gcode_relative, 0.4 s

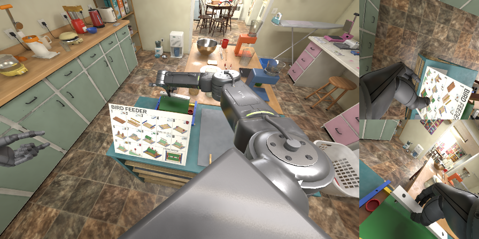R 650 -344 176, -2 -6 -100, 67 -74 3, 19, tips 12 23 104, 20 54 106, 5 54 105, -9 36 47, -18 35 42. L 505 202 355, 22 -89 -40, 2 -41 91, 25, tips 13 -13 105, 13 -66 106, 6 -37 62, -8 -34 56, -18 -33 50. Base. Head -35 52. Camera 116 -43 686, 50 -35 -79, -57 -82 0

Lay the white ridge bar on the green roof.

T1 G91 G1 X0.6 Y0.8 Z-2.8 A0.0 B0.0 C0.0 S4.1
T2 G91 G1 X0.0 Y0.0 Z0.0 A0.0 B0.0 C0.0 S25.4
